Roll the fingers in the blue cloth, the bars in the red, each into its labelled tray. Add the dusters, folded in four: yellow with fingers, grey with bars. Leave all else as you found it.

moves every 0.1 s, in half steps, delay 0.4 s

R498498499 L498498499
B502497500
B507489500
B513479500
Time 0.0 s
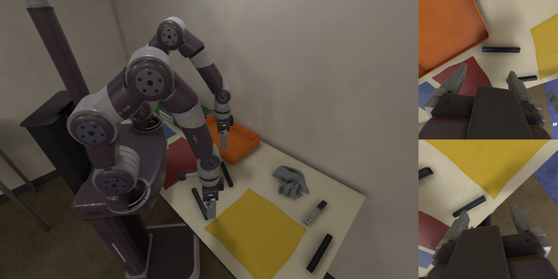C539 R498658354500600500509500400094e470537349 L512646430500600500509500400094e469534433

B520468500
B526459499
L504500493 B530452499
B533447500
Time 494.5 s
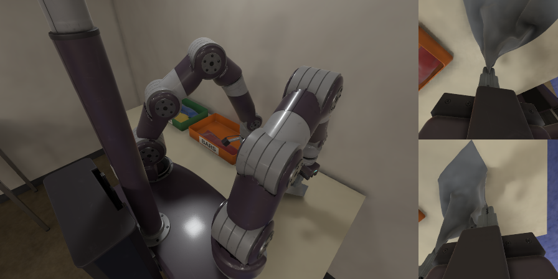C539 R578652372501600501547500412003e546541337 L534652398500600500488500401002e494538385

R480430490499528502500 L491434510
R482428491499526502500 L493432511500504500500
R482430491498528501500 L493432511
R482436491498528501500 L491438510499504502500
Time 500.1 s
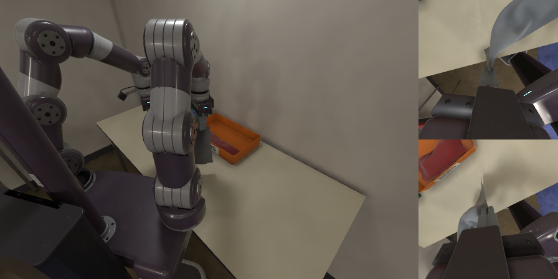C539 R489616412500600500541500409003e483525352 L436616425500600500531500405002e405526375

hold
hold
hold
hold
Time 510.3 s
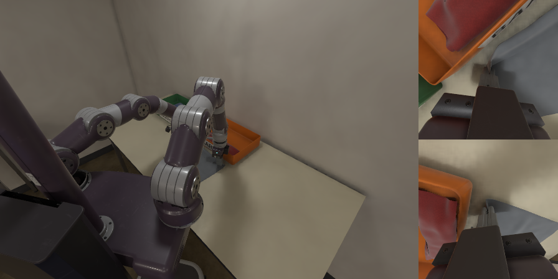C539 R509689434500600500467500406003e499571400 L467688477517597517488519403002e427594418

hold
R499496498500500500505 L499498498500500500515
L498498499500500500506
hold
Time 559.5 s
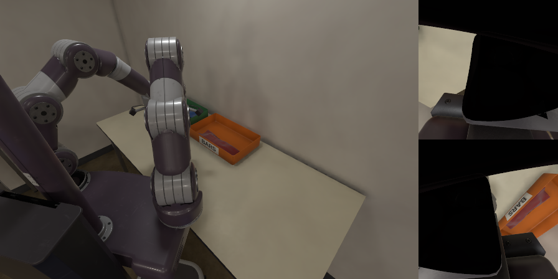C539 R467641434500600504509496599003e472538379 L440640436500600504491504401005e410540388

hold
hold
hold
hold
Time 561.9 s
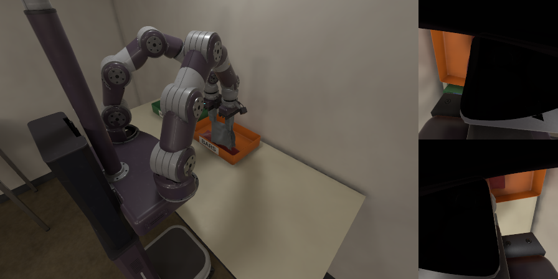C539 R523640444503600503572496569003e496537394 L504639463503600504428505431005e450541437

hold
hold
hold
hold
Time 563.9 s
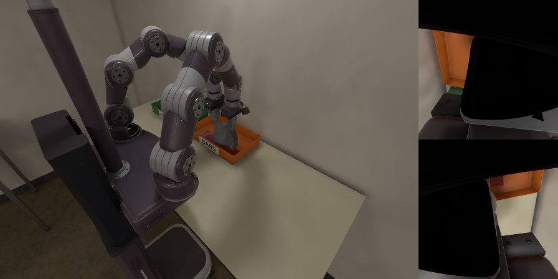C539 R524639443503600503573496568003e496538394 L505639463503600504427505432005e451541438

hold
hold
hold
R497520510 L497520510
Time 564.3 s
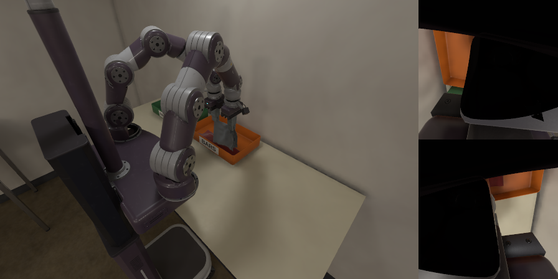C539 R524639443503600503573496568003e496538394 L505639463503600504427505432005e451541438

R497540520 L494542521
R501548525501498498500 L501552527500498500500
R505546526 L508548525
R511544522 L513540520
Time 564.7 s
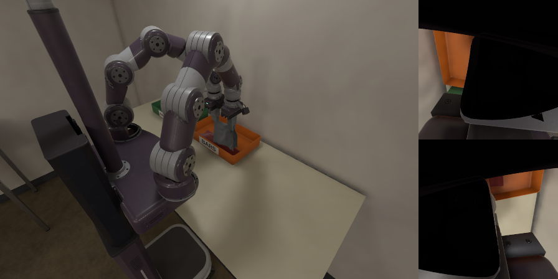C539 R524641444503600503573495568003e497539396 L505640464503600504427505432005e452542439

R516542517 L516536517501500498500
R521536516502500499500 L521534520
R524530519 L525532523503500497500
R525528523503500497500 L525530523
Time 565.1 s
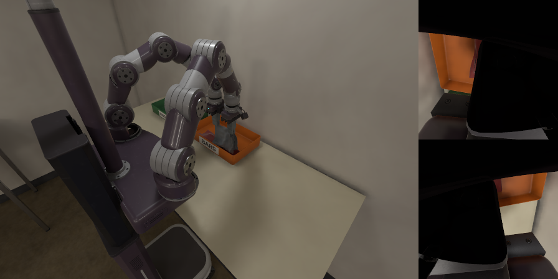C539 R525650449504600503572495569003e499544401 L506650469503600503428504431005e456547442

R522526525503500497500 L525528523503500497500
R522526525505500497500 L523528523503500497500
R523524523505500497500 L523526523503500497500
R525524521503500497500 L523524523503500497500
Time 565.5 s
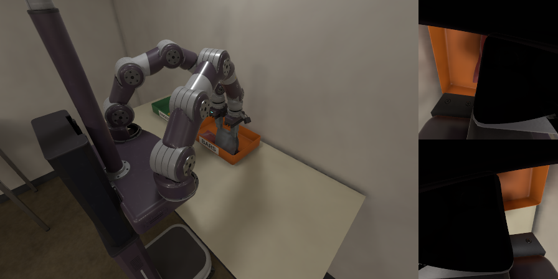C539 R529658453504600504572495569003e502552406 L511657473504600504428506431005e461554446

R527524524503500497500 L525524523503500495500
R526528526503500497500 L524526525505500495500
R527530524503500497500 L526530526
R529530524503500495500 L526532526503500497500
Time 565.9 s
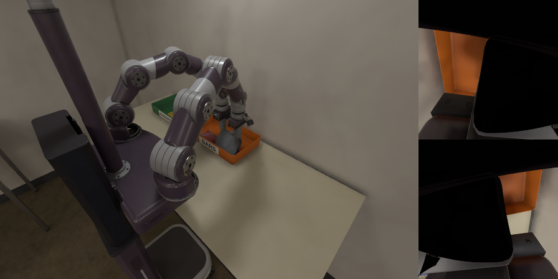C539 R534663459506600506572492569003e505558410 L516664478506600505428508431005e465561450

R531528525 L527534524503500497500
R527528524505500497500 L525530523503500497500
R523530521505500497500 L525526523503500497500
R521528520 L523524521503500497500
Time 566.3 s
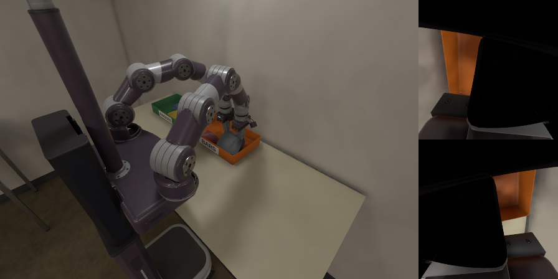C539 R541671465508599507572489569003e509569414 L523671485508599508428511431005e470571453

R520526520503500497500 L522524518505500497500
R518524519503500497500 L518522517505500497500
R516522517503500497500 L517522515503500497500
R515520514503500497500 L515520514503500497500
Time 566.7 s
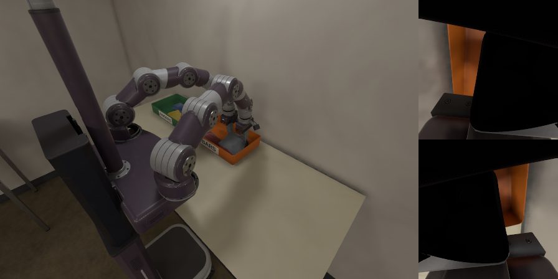C539 R546676469509599509571487569003e512576416 L527676489509599509429513431005e472578456

R513520512503500497500 L515518512503500497500
R513516514 L515516514
R513514514 L513516514
R512512509 L510512511
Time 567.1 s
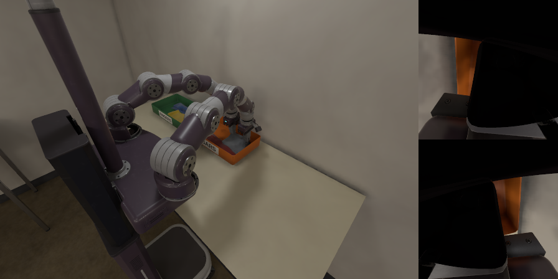C539 R551682474511599511571485569003e514587418 L532682493511599511429515431005e475588457

R509508505 L507506506
R502504501 L502502501
hold
R499498498 L499498498
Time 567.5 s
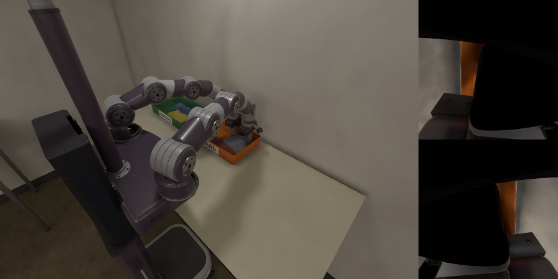C539 R553686477512599511571484568003e514593419 L535686496512599512429516431005e476593458

hold
hold
hold
hold
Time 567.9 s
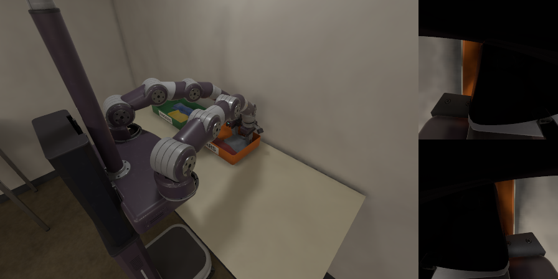C539 R554686477512599511571483568003e515597419 L536686497512599512429517431005e476596459

hold
hold
R499498496
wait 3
R497498497500500500505 L498498499500500500504
hold
R499498498500500500507 L498498499500500500508
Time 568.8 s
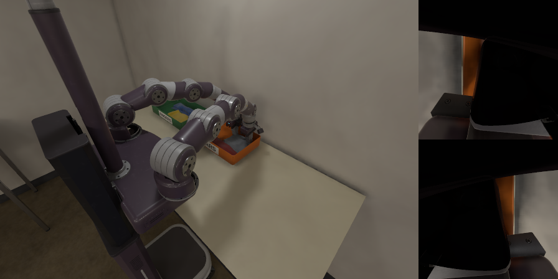C539 R554686477512599512571483568003e515596418 L536686497512599512429517431005e476596459

hold
hold
hold
R500496500500500500504 L500494500501500498504
R502490501 L499490502
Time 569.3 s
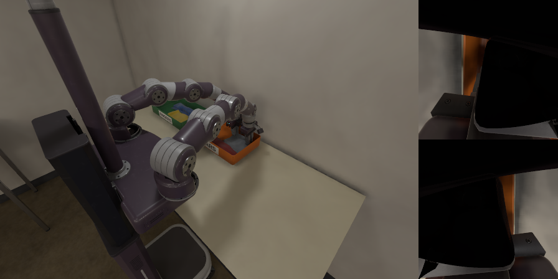C539 R554687477512599511571483568014e515596418 L536686497512599512429516431014e476597459

R502482501502500499500 L499484502
R501476498 L500478500502500499500
R499470498503500497500 L501472498
R499466498503500497500 L499466498503500497500
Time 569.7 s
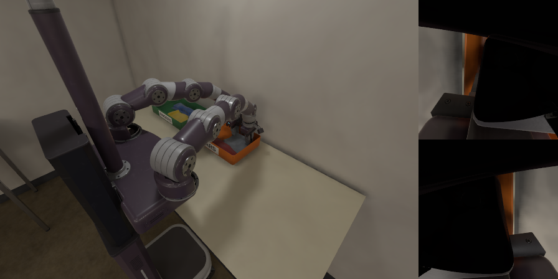C539 R554686477512599511571484568018e515597419 L536686497512599512429517432018e476596459

R495460497503500497504 L495458495503500497504
R491450494 L490450491
R486444490501500498500 L487446488502502499500
R481444485501500498500 L481444485
